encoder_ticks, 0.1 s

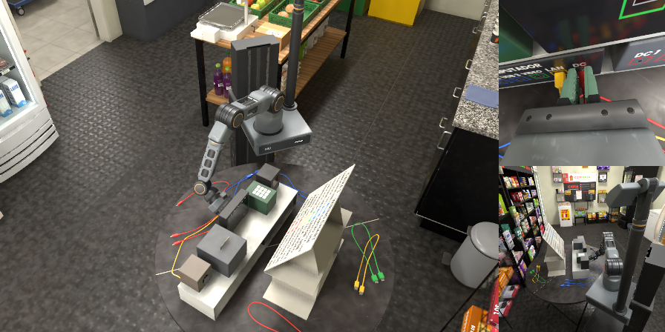R joints 57 68 82 69 67 34, 463 -322 65, 68 54 -50, 62 -78 0, 12. Torso joints 520. Base. Camera 1546 -640 1535, -66 24 -72, 33 94 1
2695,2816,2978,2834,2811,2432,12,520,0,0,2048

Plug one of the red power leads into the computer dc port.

2686,2818,2978,2844,2810,2430,0,520,0,0,2048
